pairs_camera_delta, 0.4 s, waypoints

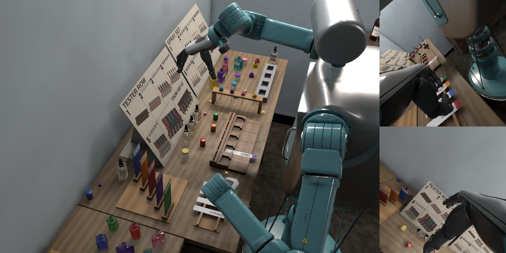R 22 -175 1162, 0 74 67, -93 -24 27, 96, tips 15 -12 123, 21 106 124, 4 106 125. L 129 250 1163, 2 74 67, -33 64 -69, 11, tips 17 -28 106, 17 -66 107, 7 -43 75. Base. Camera 1030, 0 -74 -67

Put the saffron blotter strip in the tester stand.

R: position x=+0 y=-1 z=+0 rotation rx=+0.1 ry=+0.0 rz=+0.0 | L: position x=-7 y=+38 z=+10 rotation rx=+0.0 ry=-0.7 rz=+0.7 grip=+1 thumb thumb_x=+0 thumb_y=-1 thumb_z=+0 index index_x=+0 index_y=+0 index_z=+0 middle middle_x=+0 middle_y=+0 middle_z=+0 | base forward=+0 left=+1 turn_left=+0.0
